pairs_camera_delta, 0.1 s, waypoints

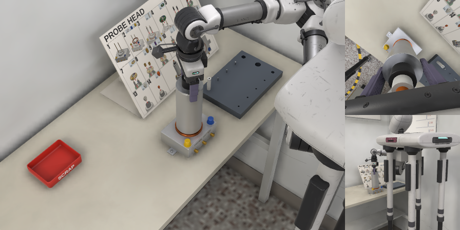R 46 -79 1442, 1 66 75, -25 -73 64, 76. Base. Camera 1258, -1 -65 -76

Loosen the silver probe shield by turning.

position x=+2 y=-1 z=+1 rotation rx=+0.1 ry=-19.3 rz=-23.0 grip=-6 | base forward=+1 left=+0 turn_left=+0.0
